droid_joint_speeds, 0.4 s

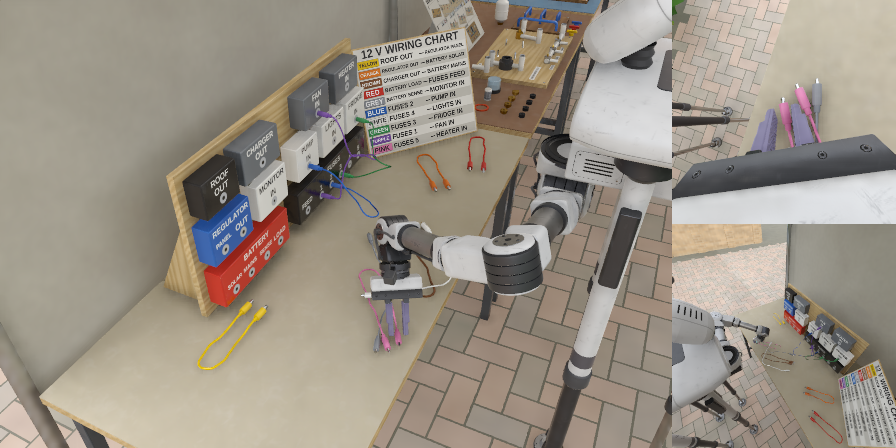R joints -91 103 109 128 105 98 23, 497 295 28, -27 48 -83, 87 49 0, 21. Torso joints 656. Base. Camera 145 1166 1051, 39 -69 -61, -88 -46 -4

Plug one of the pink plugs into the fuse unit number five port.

[0.01, -0.02, 0.04, -0.01, 0.04, -0.02, -0.01, 0.81, 0.000, 0.000, 0.000, 0.000]
